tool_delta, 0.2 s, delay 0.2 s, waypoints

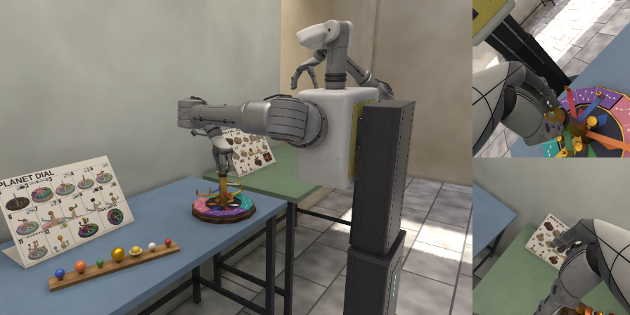R 336 91 1671, 0 100 0, -80 0 60, 104, tips 9 -10 133, 25 112 135, 7 113 135, -11 113 131. L -66 423 1376, 2 100 -1, -60 2 80, 21, tips 16 -32 133, 26 -70 135, 6 -70 135, -11 -46 60. Base. Camera 611, 0 26 97, 100 1 0

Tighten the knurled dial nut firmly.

R500499499500500500500t500500500 L499499499500503524486t500498500i500501499m500500499r500501501 B500500500
